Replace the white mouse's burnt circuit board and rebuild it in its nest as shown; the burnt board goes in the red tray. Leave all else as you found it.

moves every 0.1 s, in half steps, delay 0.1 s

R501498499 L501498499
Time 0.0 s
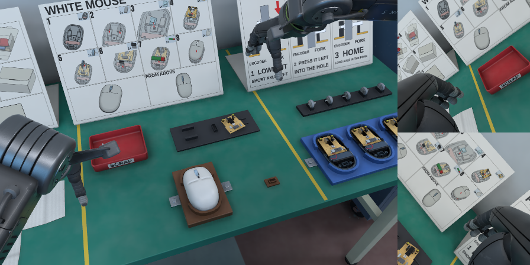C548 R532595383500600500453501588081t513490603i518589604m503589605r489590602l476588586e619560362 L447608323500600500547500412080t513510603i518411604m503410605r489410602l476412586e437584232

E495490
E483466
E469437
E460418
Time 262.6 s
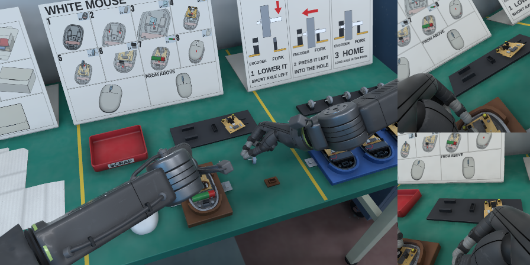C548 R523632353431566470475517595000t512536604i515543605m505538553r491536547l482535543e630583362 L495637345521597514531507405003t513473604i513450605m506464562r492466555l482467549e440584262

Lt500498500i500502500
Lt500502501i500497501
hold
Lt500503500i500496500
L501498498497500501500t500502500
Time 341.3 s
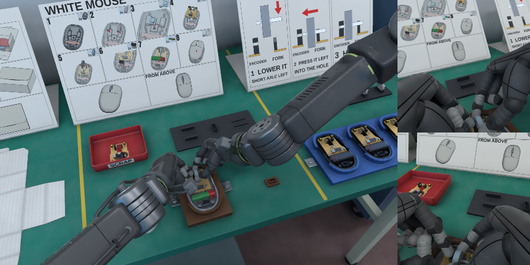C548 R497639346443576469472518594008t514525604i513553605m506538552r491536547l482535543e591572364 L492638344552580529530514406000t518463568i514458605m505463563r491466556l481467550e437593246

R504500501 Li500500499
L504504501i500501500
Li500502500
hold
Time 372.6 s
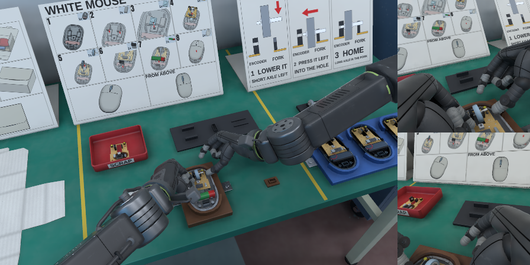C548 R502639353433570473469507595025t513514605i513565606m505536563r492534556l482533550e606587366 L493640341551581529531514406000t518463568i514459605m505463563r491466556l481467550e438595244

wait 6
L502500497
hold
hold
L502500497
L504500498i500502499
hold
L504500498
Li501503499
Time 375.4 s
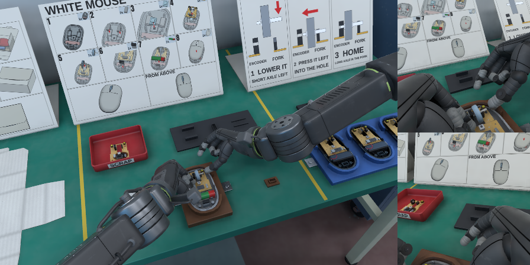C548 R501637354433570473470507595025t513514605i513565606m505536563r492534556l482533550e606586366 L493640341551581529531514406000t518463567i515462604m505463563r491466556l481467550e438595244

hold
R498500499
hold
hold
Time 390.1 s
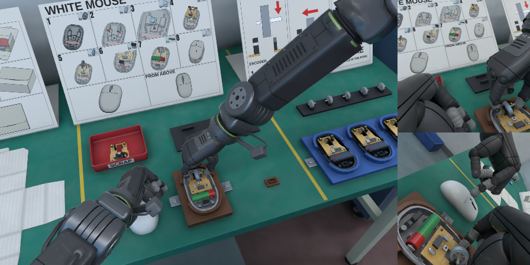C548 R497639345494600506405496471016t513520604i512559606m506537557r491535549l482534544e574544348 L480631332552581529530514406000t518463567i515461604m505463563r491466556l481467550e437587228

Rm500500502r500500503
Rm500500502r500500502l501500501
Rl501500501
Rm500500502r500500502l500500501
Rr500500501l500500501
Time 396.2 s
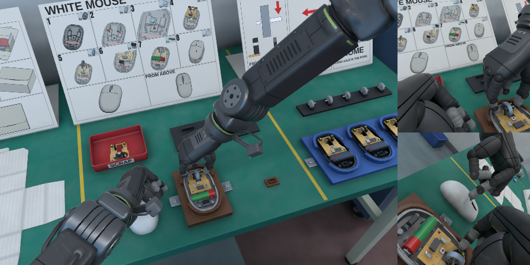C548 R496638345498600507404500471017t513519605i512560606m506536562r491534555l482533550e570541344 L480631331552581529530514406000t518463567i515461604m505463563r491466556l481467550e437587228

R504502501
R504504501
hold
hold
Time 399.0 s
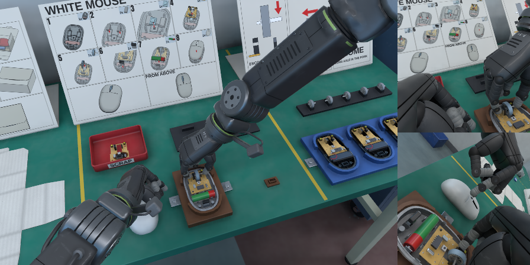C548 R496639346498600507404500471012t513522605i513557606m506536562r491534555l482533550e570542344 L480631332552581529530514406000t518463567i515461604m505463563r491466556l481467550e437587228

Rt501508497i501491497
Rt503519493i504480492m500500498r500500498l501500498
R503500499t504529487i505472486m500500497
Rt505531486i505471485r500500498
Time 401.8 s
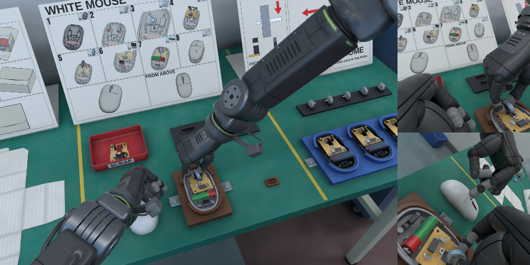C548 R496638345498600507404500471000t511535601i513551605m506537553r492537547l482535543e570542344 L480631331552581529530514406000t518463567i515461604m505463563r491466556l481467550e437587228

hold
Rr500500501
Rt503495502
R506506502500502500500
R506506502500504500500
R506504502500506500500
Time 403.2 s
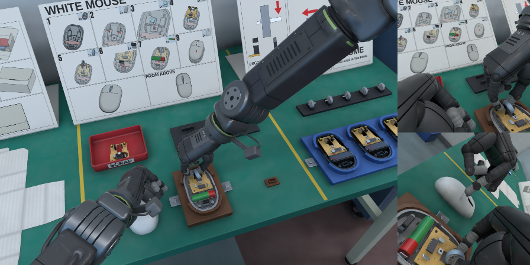C548 R496638346499600507402500478000t512534602i514551605m506537553r492536548l482535543e570541343 L480631331552581529530514406000t518463567i515461604m505463563r491466556l481467550e437587228

hold
Rt501497501l500499501
hold
hold
hold
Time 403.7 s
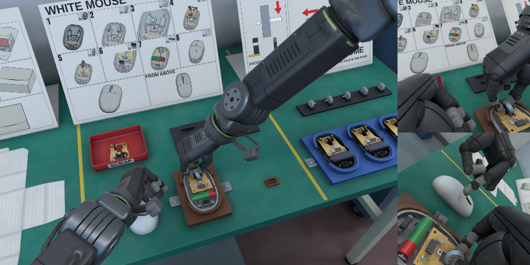C548 R496638346499600507402500481000t512533602i514550604m506537553r492536548l481534544e570541343 L480631331552581529530514406000t518463567i515461604m505463563r491466556l481467550e437587228

R504504501500502500500
R504504501501504498500
R504504501501506498500
R503504499501506498500
R503504499499508497500
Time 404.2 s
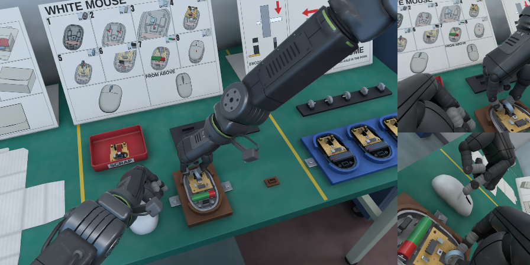C548 R495638346500600508402501482000t512533602i514550604m506537553r492536548l481534544e569540342 L480631331552581529530514406000t518463567i515461604m505463563r491466556l481467550e437587228

R503504499499508497500e493502495
hold
R502504497500506500500
R504504498500506500500t501497501
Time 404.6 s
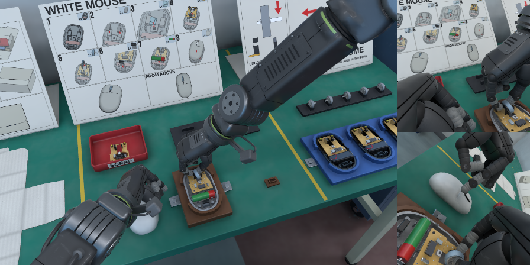C548 R495638346501600507401502486000t511533602i514550604m506537553r492536548l481534544e568540341 L480631331552581529530514406000t518463567i515461604m505463563r491466556l481467550e437587228

hold
R504504498
hold
hold
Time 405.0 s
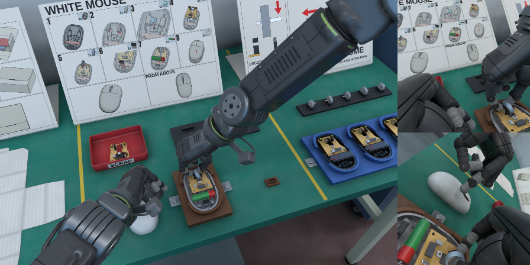C548 R495638346502600508401503489000t511532602i514550604m506537553r492536548l481534544e568539340 L480631331552581529530514406000t518463567i515461604m505463563r491466556l481467550e437587228

hold
R504500498t501499501i500498500
R506498499t500499500i500499500
R506494499i500501500
R504492501t500497500i500501499
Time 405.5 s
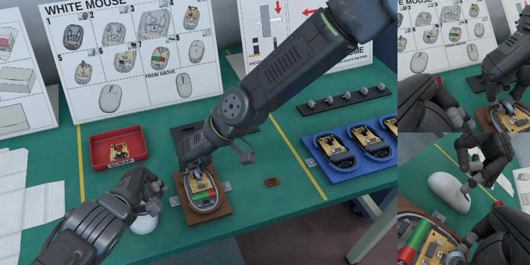C548 R495638346502600507401503489000t510533602i513551605m506537553r492536548l481534544e568539340 L480631332552581529530514406000t518463567i515461604m505463563r491466556l481467550e437587228

Rt500496501i500502500
Rt500496501i500503500
Rt500494501i500504500
Rt500494501
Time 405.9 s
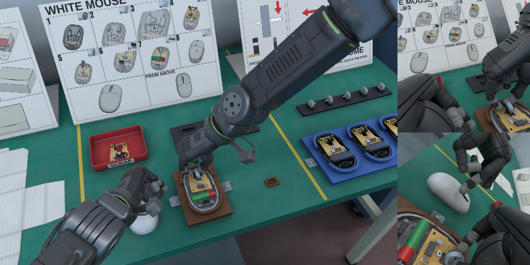C548 R496637346502600507401503489002t511531602i514553604m506537554r492536548l481534544e568539340 L480631332552581529530514406000t518463567i515461604m505463563r491466556l481467550e437587228

Rt500493501i500503500
hold
Rt499493501
Rt499493501
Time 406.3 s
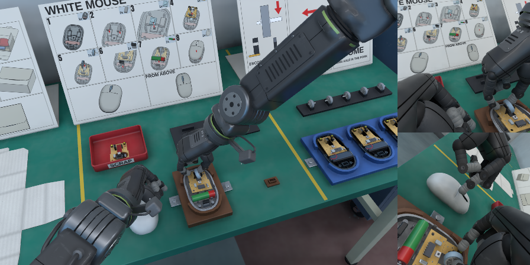C548 R495637346502600507401502489005t511529601i514556604m506537554r492536548l481534544e568539340 L480631331552581529530514406000t518463567i515461604m505463563r491466556l481467550e437587228

Rt499492502i500499501
Ri500499500
Rt501497501i500501500m500499503r500500501l500499502
Rt502499501i499502500m500499506r500497503l501499503
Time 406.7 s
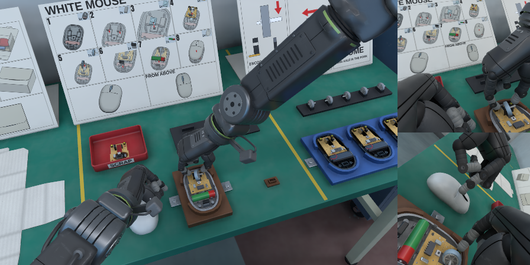C548 R496637346502600507401502489012t510522603i514555605m506537554r492536548l481534544e568538340 L480631332552581529530514406000t518463567i515461604m505463563r491466556l481467550e437587228

Rt502499501i499503501m500499506r500498504
Rt501498501m499500505r500499502
Rt501498501m499500502r500500502l500500501
Rt501502500i500498500m500501502r500500504l500500503
R501490498t501503500i500497500
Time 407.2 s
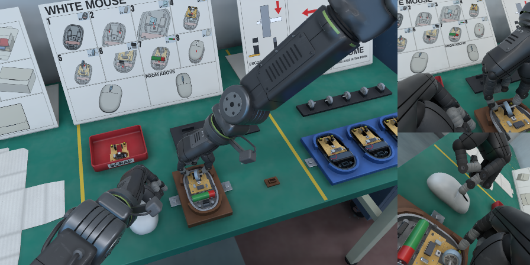C548 R496637346502600507401503489015t512520604i513559605m505536561r492534552l482533547e568538340 L480631332552581529530514406000t518463567i515461604m505463563r491466556l481467550e437587228

R501484498t501508498i501492498m500500499r499500500l501500500
R501478498t500501500i500499500m500500501r500500501l500500501
R504478498499502502500t500504499i500496499m499500500r500500499l500499500
R506482499497514505500t499498501i499502501m500500501r500500501l500500501
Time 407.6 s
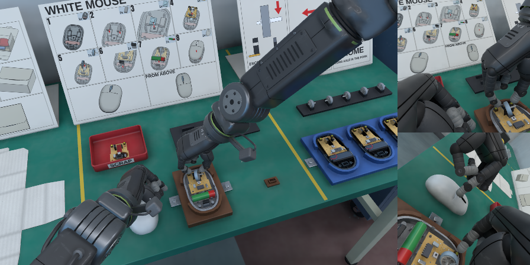C548 R495635346502600507401503489007t513525603i513553604m505536561r491534554l482533549e568537339 L480631332552581529530514406000t518463567i515461604m505463563r491466556l481467550e437587228

R509490501490526510500t500501500i500498500
R509496501488536514500t500498501i500502501m500500501
R511498502487538515500i500501500
R509498501487540515500e534520538
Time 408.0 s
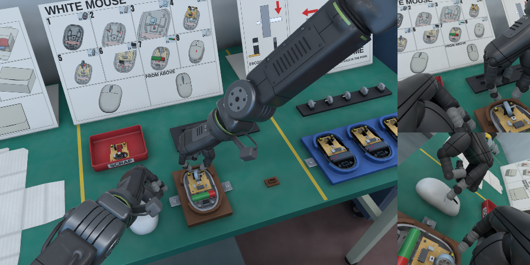C548 R496633346498600503400498501008t512525604i513554605m505536562r491534555l482533550e572536340 L480631331552581529530514406000t518463567i515461604m505463563r491466556l481467550e437587228

R509498501487540515500
R509500501487540515500e544540552
R511500502487540515500
R512500501487540515500e549558556
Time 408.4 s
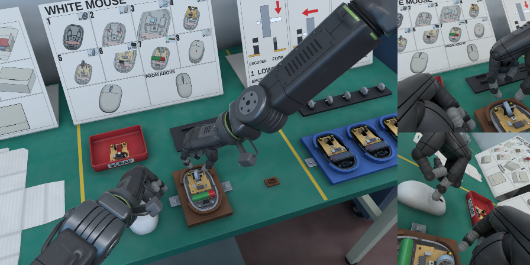C548 R497633346489599497404490525010t512523605i513555605m505536563r491534555l482533550e578540347 L480631331552581529530514406000t518463567i515461604m505463563r491466556l481467550e437587228

R512498501487540515500
R510498500486538517500
R509500501486538517500
R510500500486540517500
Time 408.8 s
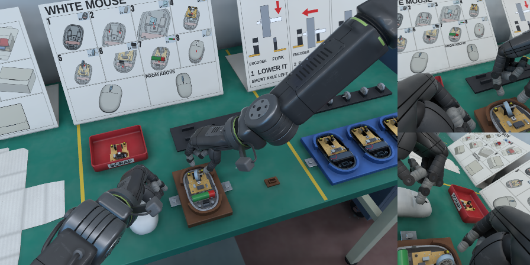C548 R498633346479598493414485548010t512523605i513555605m505536563r491534555l482533550e586549355 L480631332552581529530514406000t518463567i515461604m505463563r491466556l481467550e437587228

R509500501487540515500
R510498500487540515500
R510498500487540515500 L504500501
R510500500487540515500 L510502510
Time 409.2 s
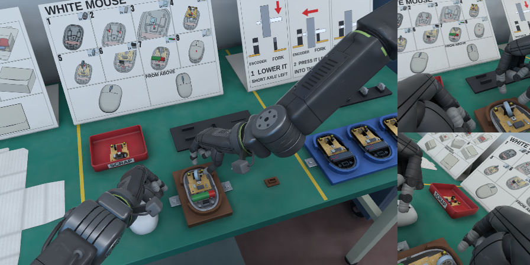C548 R499633347468594492429482568010t512523605i513555605m505536563r491534555l482533550e589556359 L480631332552581529530514406000t518463567i515461604m505463563r491466556l481467550e437587228

R510500500487538515500e497528508 L520506521
R508500498487538515500 L525508527
R511500498487538515500 L527510531
R509500497487540515500 L528510529498500499500
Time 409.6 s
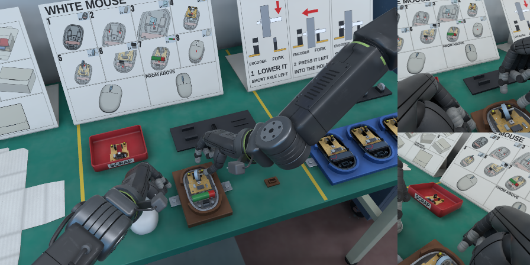C548 R500632347458591493448483584010t512523605i513555605m505536563r491534555l482533550e589561361 L482632334552581529530514406000t518463567i515461604m505463563r491466556l481467550e437588231

R509500497487538515500 L528510529
R506504499492528512500 L525510524
R504508498 L521510519e500506532
R503510499499504502500 L520510514
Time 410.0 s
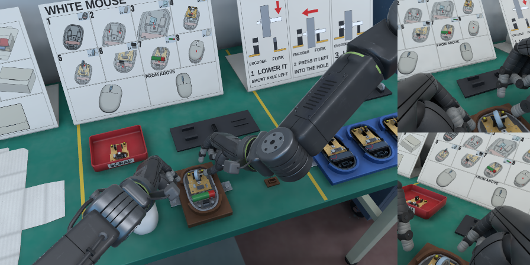C548 R501633347449586496469486594010t512523605i513555605m505536563r491534555l482533550e587566362 L486634339552581528530513406000t518463567i515461604m505463563r491466556l481467550e437591238

R503510499 L520510514
L518512512
L516512511
L512508508
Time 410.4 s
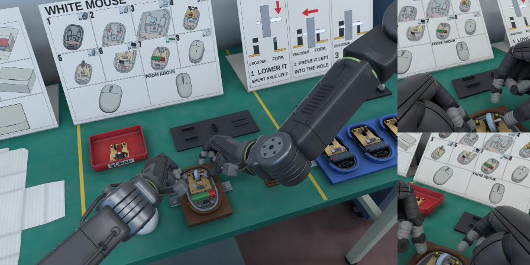C548 R501634347449586497471486595010t512523605i513555605m505536563r491534555l482533550e587568362 L489636342552580528530513406000t518463567i515461604m505463563r491466556l481467550e437592243

hold
hold
hold
R501500498t500503500i500498500
R501504498t500503499 L504500501
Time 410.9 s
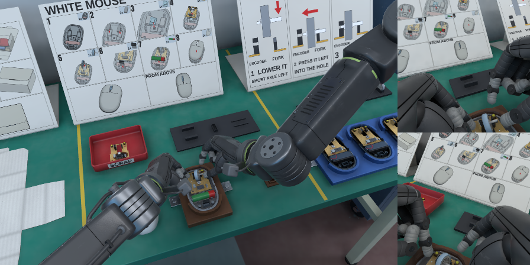C548 R501634347449586497471486595010t512523605i513555605m505536563r491534555l482533550e587568362 L490637343552581528530513406000t518463567i515461604m505463563r491466556l481467550e437593244

R501506498t501508498i501494498m500500498r500500498l500500499 L506502502
R504510498t501500500i500499500m500501500r500500501l500500501 L506504502
R504510498t500503500i500497500m500500499r501500500l501500500 L506506502
R502512497t500504499i500496499m500500497r500500498l500500498 L506506502
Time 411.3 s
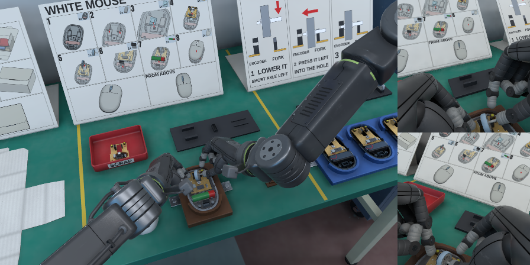C548 R501636347449586497471486595004t513528604i513552605m505537562r491534555l482533550e586568362 L491638344552581528530513406000t518463567i515461604m505463563r491466556l481467550e437593245

R502512497t499499501i499500501m500500501r500500501l500499500 L505504503
R502512497r500500501l500500501 L505504503
R501510498m500500502 L504504501
R501506498t500499500 L503504499
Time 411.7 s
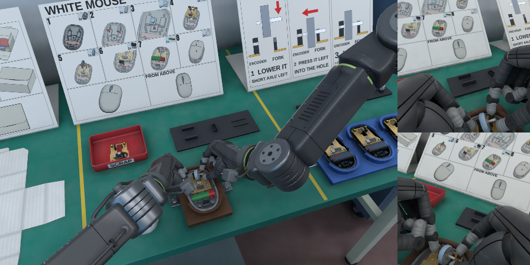C548 R501638346449586497471486595004t512527605i513552606m505537562r492534555l482533550e586570362 L491639344552580528530513406000t518463567i515461604m505463563r491466556l481467550e437594246

L503504499
L503504499
Ri500500499 L503504499
L501504498
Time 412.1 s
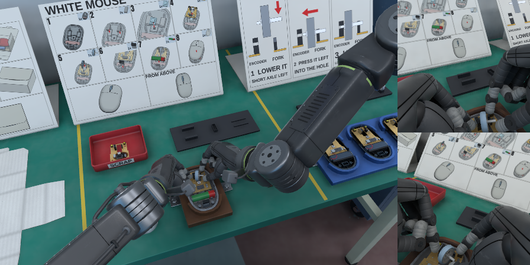C548 R501638346449586497471486595005t513527604i513552606m505537562r492534556l482533550e585571362 L492640344552580528530513406000t518463567i515461604m505463563r491466556l481467550e438595246

hold
L501502498
L501504498
Li500498501
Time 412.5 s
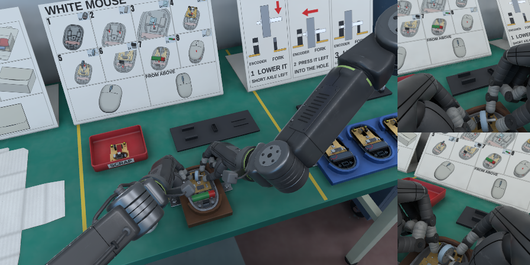C548 R501639346449586497471486595004t513527604i513551605m505537562r492534556l482533550e585571362 L491640344552580528530513406000t518463567i515461604m505463563r491466556l481467550e438595246

hold
L503504499499500502500
Rt500499500 Li499498501
Li499497501
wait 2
R502498501
R501498503t500505499i501496499m500500499r500500499l500500499
Rt500504499i500497499m500500497r500500497l500500498 Li499496501
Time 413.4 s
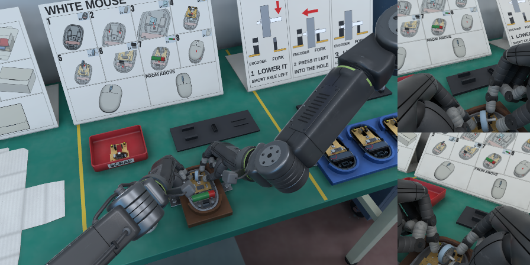C548 R501639346449586497471486595005t513527604i513551605m505537562r492534556l482533550e585571362 L491640344552581528530514406000t518463568i515461604m505463563r491466556l481467550e438595246

R501498503
R501496503t500497501i500503501m500500501r500500501l500500501
R501496503 Li499495501
Rt500497501
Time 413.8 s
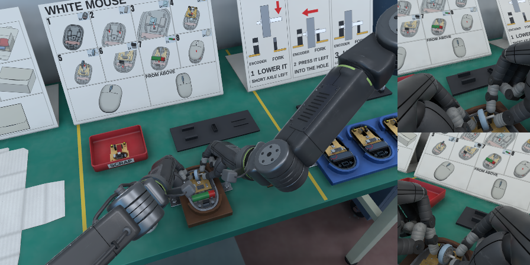C548 R500638347449586497471486595001t513530604i513549604m505537560r492534553l482533549e586571362 L491640344552581528530514406000t518463567i515461604m505463563r491466556l481467550e438595246

R502496501i499501500m500500501
R502496501
R502494501 Li499494502
hold
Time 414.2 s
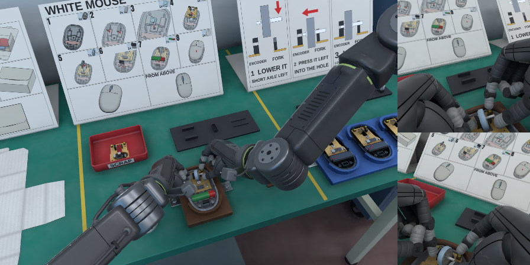C548 R500638347449586497471486595005t513527605i513551605m505537562r492534555l482533550e586570362 L491640344552581528530513406000t518463567i515461604m505463563r491466556l481467550e438595246

hold
L503504499
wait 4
L504504501
L506504502
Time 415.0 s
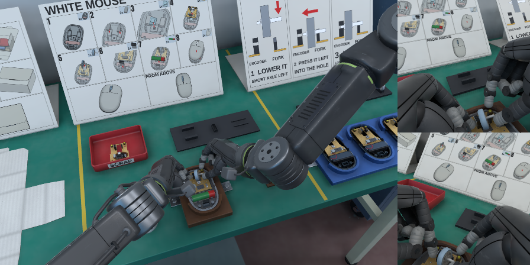C548 R500637347449586497471486595005t513527605i513551605m505537562r492534555l482533550e586570362 L491640344552581528530514406000t518463568i515460605m505463563r491466556l481467550e438595246

R502498501
R501498503 L506504502i499495501
L507504500
R501500503
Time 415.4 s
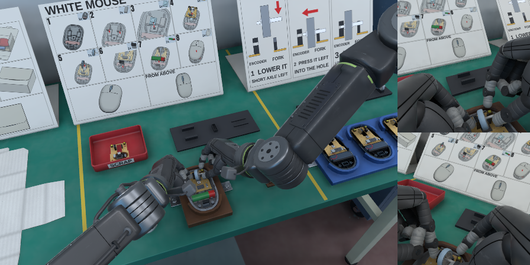C548 R500637347449586497471486595005t513527605i513551605m505537562r492534555l482533550e586570362 L492640344552581528530513406000t518463568i514460605m505463563r491466556l481467550e438595246

R501500503
R501498503 Li498494502
R501498503
R502498504 Li499495501
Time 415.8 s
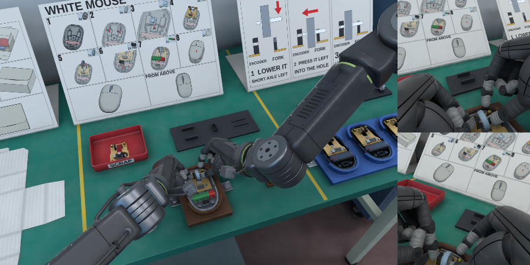C548 R500637348449586497471486595005t513527605i513551605m505537562r492534555l482533550e586570362 L492640344552581528530514406000t518463568i514459605m505463563r491466556l481467550e438595246

R502498504 Li499496501
Li499498500
Li499497501
hold
hold
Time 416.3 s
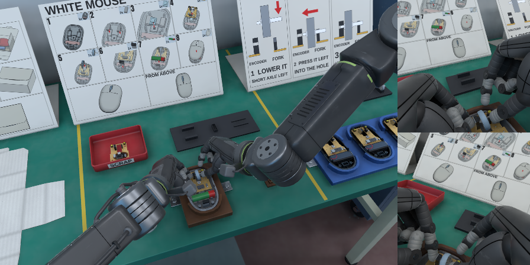C548 R500637348449586497471486595005t513527605i513551605m505537562r492534555l482533550e586570362 L492640344552581528530514406000t518463568i514458605m505463563r491466556l481467550e438595246

R505500496 Li499498501
R509498494 Li499499500
R512498494 Li499498501
R512496494
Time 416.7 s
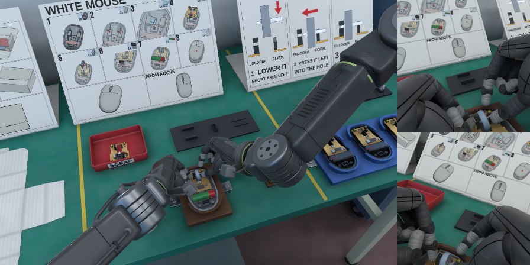C548 R500637348449586497471486595005t513527605i513552605m505537562r492534555l482533550e586570362 L492640344552581528530514406000t518463568i514459605m505463563r491466556l481467550e438595246

R509498494
hold
Li499498500
hold
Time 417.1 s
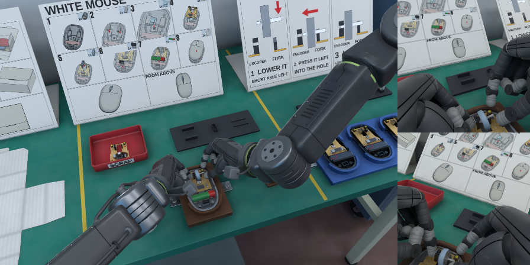C548 R501637347449586497471486595005t513527605i513552605m505537562r492534555l482533550e587570363 L492640344552581528530514406000t518463568i514459605m505463563r491466556l481467550e438595246

hold
R504500498t500502500i500498501 Li499499501
R506500495t500506498i500497499m500500499r500500499l500500499e497494498
R506500492t500503500i500499500m500499500r499500500l501500500
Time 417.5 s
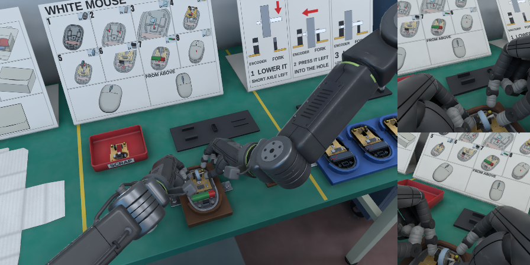C548 R501637347449586497471486595005t513527605i513551605m505537562r492534555l482533550e587570363 L492640344552581528530514406000t518463568i514459605m505463563r491466556l481467550e438595246

R506500492t500502499i500497499m500499500l501500500 Li499500500
Rt500505499i501494499m500500498r500500499l500500499
Rt500499500i500501500m500501500r500500501l499500500 Li500499500
Rt500503499i500498499m500500499r500500499l500500499
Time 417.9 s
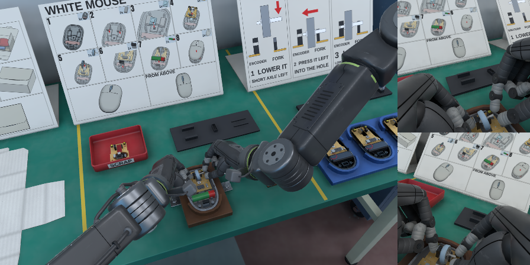C548 R502637346449586497471486595000t513532604i514547605m505536562r491534555l482533550e586569362 L492640344552581528530514406000t518463568i514459605m505463563r491466556l481467550e438595246

Rt500497501i500503501m500500501r500500501l500500501 Li500499500
Rt500502500i500498500r500500499l501500500 Li500501500
Rt501504499i501495499m500500498r500500498l500500498 Li499500500
Rt501506498l501500498 Li500501500
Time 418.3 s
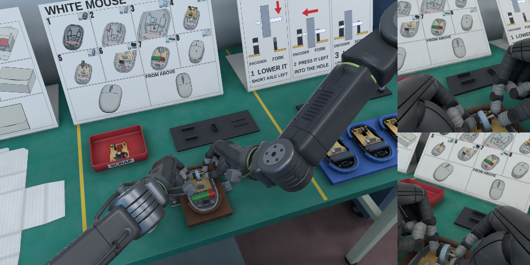C548 R502637346449586497471486595000t513532604i514547605m505537562r491534555l482533550e586569362 L492640344552581528530514406000t518463568i514459605m505463563r491466556l481467550e438595246

Rt499497501i499503501m500500501r500500501l500500501 Li500499500
R503500499t499496501
R504502498
Rr500500501 Li499497500
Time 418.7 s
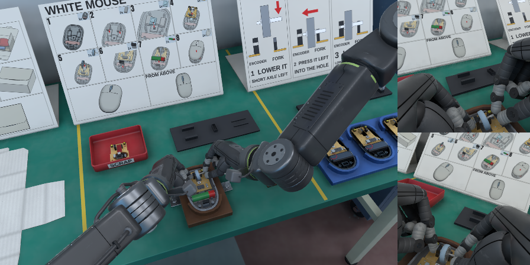C548 R502637346449586497471486595000t513532604i514547605m505536562r492534555l482533550e586569362 L492640344552581528530514406000t518463567i515460604m505463563r491466556l481467550e438596246

R502502497
hold
R501502498
hold
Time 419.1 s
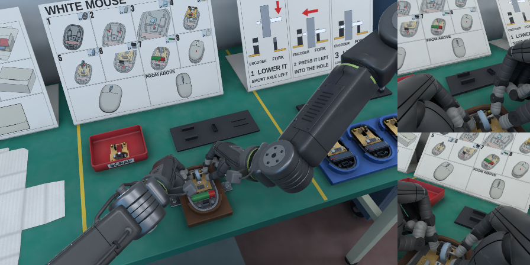C548 R502638345449586497471486595000t512530604i513548605m505537562r492534555l482533550e586569362 L492640344552581528530514406000t518463567i515460604m505463563r491466556l481467550e438596246

Li499497501
R501500498
Ri500501500
Li499498500
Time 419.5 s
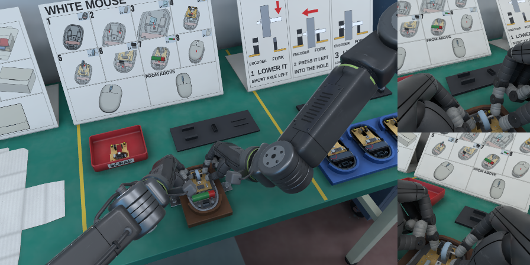C548 R502638345449586497471486595000t512530604i513548605m505537562r492534556l482533550e586570362 L492640344552581528530514406000t518463568i514460605m505463563r491466556l481467550e438595246

hold
hold
hold
R503500499 Li499498501
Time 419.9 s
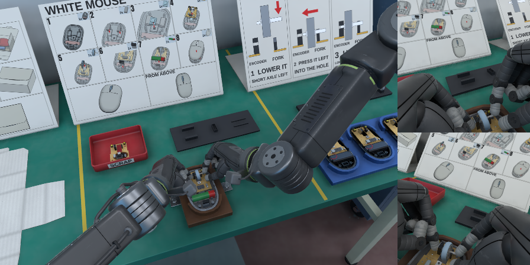C548 R502638345449586497471486595000t512530604i513548605m505537562r492534556l482533550e586570362 L492640344552581528530514406000t518463567i515460604m505463563r491466556l481467550e438596246

hold
R503502499 Li499497501
hold
hold
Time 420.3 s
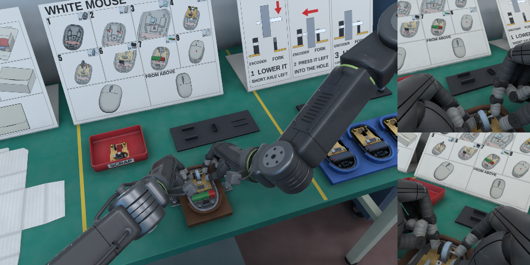C548 R502638345449586497471486595000t512530604i513548605m505537562r492534556l482533550e586570362 L492640344552581528530514406000t518463568i514459605m505463563r491466556l481467550e438595246

Li499498500
R501500498
Li500499500
Li499495502
